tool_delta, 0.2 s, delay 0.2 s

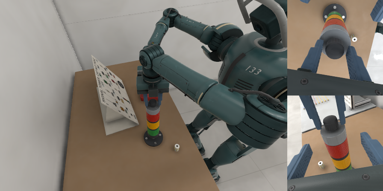R 6 467 468, 1 29 -96, -100 -1 -2, 85. L 12 461 395, 1 100 0, 100 -1 3, 41. Base. Camera 757, -4 73 68, 100 5 0

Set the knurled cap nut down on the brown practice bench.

R500500500 L500500500500500500482 B500500500
